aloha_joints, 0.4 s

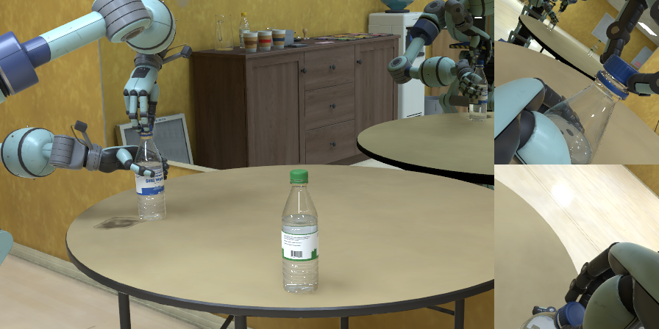R joints 116 25 -123 78 129 -111 -162, 509 -217 965, -1 -1 -100, -91 -42 1, 24, tips 15 26 124, 24 64 125, 6 67 125, -10 43 56. L joints 52 6 -81 98 -13 -52 144, 515 -240 863, 21 -92 -34, -98 -22 -3, 37, tips 15 -20 123, 21 -70 125, 4 -72 125, -12 -78 121. Torso joints 313. Camera -678 -1660 1294, 71 67 -22, 68 -73 -3
[0.903, 0.101, -1.422, 1.703, -0.229, -0.911, 2.514, 0.38, 0.015, -0.020, 0.123, 0.021, -0.070, 0.125, 0.004, -0.072, 0.125, -0.012, -0.078, 0.121, 2.029, 0.428, -2.151, 1.361, 2.259, -1.937, -2.820, 0.25, 0.015, 0.026, 0.124, 0.024, 0.064, 0.125, 0.006, 0.067, 0.125, -0.010, 0.043, 0.056, 0.313]

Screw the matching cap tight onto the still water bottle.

[0.900, 0.098, -1.424, 1.694, -0.242, -0.906, 2.516, 0.23, 0.013, -0.044, 0.118, 0.020, -0.055, 0.121, 0.004, -0.062, 0.121, -0.013, -0.074, 0.120, 2.024, 0.431, -2.151, 1.357, 2.254, -1.937, -2.826, 0.09, 0.016, 0.041, 0.120, 0.023, 0.058, 0.123, 0.006, 0.058, 0.122, -0.010, 0.043, 0.056, 0.313]
